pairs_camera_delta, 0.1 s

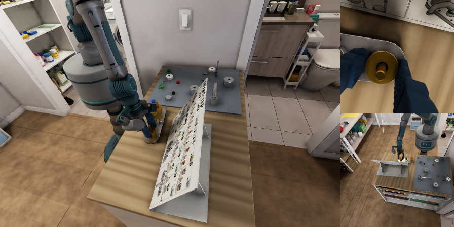R -97 91 723, 28 75 59, -30 66 -69, 43. Base. Camera 615, -8 -71 -70

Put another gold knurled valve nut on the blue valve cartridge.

position x=-2 y=+0 z=-1 rotation rx=+0.3 ry=+6.3 rz=+6.5 grip=-6 | base forward=+0 left=+0 turn_left=+0.0
